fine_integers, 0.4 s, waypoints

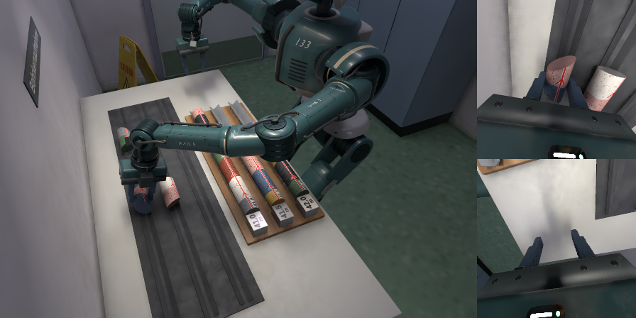R 344 -318 107, 1 0 -100, 100 2 1, 56. L 657 173 40, 27 0 -96, -96 0 -27, 41. Base. Camera 626 800 732, -27 -66 -70, -92 39 -1
34371,-31806,10730,22014,22348,141,5629,65743,17297,4024,-20737,20769,-2926,4123,0,0,0

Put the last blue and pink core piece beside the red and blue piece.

34334,-31821,10728,22010,22344,154,5629,61509,15206,10296,-21022,21024,-2542,3145,-3,26,1
